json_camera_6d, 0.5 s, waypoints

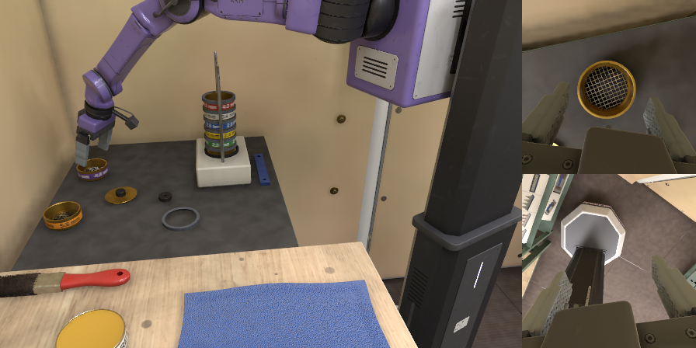R 313 -360 1068, 0 87 49, 66 -37 65, 94. L -451 -58 1101, -34 77 54, 26 -47 84, 87. Base. Camera 1339, -1 -87 -49
{"right": {"position": [0.313, -0.360, 1.068], "rotation": [-0.752, -0.320, 0.576, 0.659, -0.371, 0.654], "gripper": 0.094}, "left": {"position": [-0.451, -0.058, 1.101], "rotation": [-0.905, -0.424, 0.041, 0.261, -0.475, 0.841], "gripper": 0.087}, "base": [0.000, 0.000, 0.000]}

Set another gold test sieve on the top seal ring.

{"right": {"position": [0.313, -0.360, 1.068], "rotation": [-0.752, -0.320, 0.577, 0.659, -0.371, 0.654], "gripper": 0.094}, "left": {"position": [-0.459, -0.022, 1.122], "rotation": [-0.885, -0.462, 0.063, 0.303, -0.467, 0.831], "gripper": 0.087}, "base": [0.000, 0.000, 0.000]}
